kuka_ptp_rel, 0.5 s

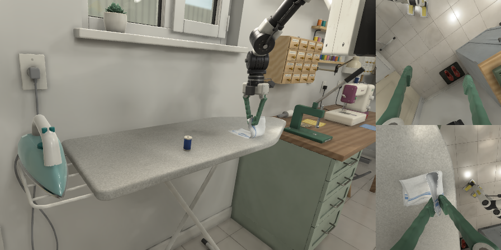R joints 24 125 -61 103 -27 29 50, 203 -745 950, -9 9 -99, -71 69 12, 2. L joints -5 137 38 110 -71 33 144, 507 401 1150, 0 0 -100, 0 100 0, 124. Torso joints 453. Camera 405 237 1222, 7 -95 -31, -99 -10 9

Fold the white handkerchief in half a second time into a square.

R: PTP_REL {A1 -8.67, A2 -4.28, A3 8.75, A4 -10.22, A5 -4.42, A6 7.12, A7 -2.58}
R: GRIP(0.0)
L: PTP_REL {A1 0.10, A2 -0.15, A3 -0.05, A4 0.10, A5 -0.03, A6 -0.04, A7 -0.05}
